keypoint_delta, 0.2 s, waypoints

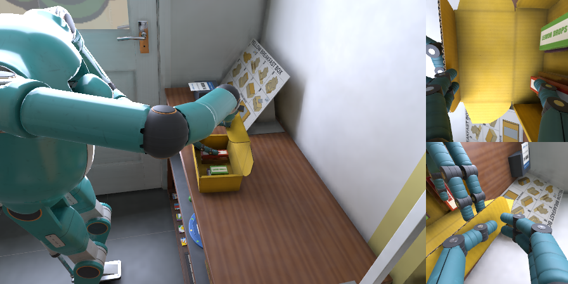R 105 559 891, 16 66 74, 13 -75 64, 5, tips 0 -8 143, 12 13 146, -12 14 146. L 68 659 884, 99 8 -7, -8 100 3, 123, tips 0 69 147, 12 -71 147, -12 -70 147. Base. Camera 1533, 5 61 79, 100 -8 0

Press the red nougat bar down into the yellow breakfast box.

R502520501492533470503473524t500460508i500501500m500501500 L500507501502501499499491500t500533481i500504500m500506501 B500500500
